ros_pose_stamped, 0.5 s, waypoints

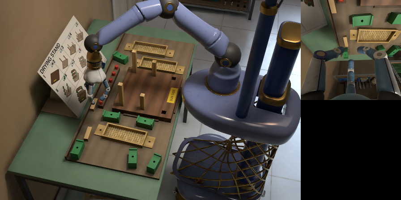R 539 324 183, -6 28 -96, -91 39 17, 38, tips 0 -27 147, 23 13 147, -23 14 147. Base. Camera -87 1312 1420, 24 -63 -74, -93 -36 0
pose: {position: {x: 0.5389, y: 0.3237, z: 0.1835}, orientation: {x: -0.538, y: 0.831, z: 0.133, w: 0.051}}
gripper: {position: 0.0379}
thumb: {thumb_x: 0.0000, thumb_y: -0.0269, thumb_z: 0.1467}
index: {index_x: 0.0234, index_y: 0.0135, index_z: 0.1468}
middle: {middle_x: -0.0233, middle_y: 0.0135, middle_z: 0.1466}
base: {forward: 0.0000, left: 0.0000, turn_left: 0.000}

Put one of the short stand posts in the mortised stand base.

pose: {position: {x: 0.5507, y: 0.3798, z: 0.1160}, orientation: {x: -0.702, y: 0.711, z: 0.039, w: 0.026}}
gripper: {position: 0.0381}
thumb: {thumb_x: 0.0000, thumb_y: -0.0273, thumb_z: 0.1470}
index: {index_x: 0.0231, index_y: 0.0139, index_z: 0.1469}
middle: {middle_x: -0.0230, middle_y: 0.0140, middle_z: 0.1468}
base: {forward: 0.0000, left: -0.0001, turn_left: 0.000}
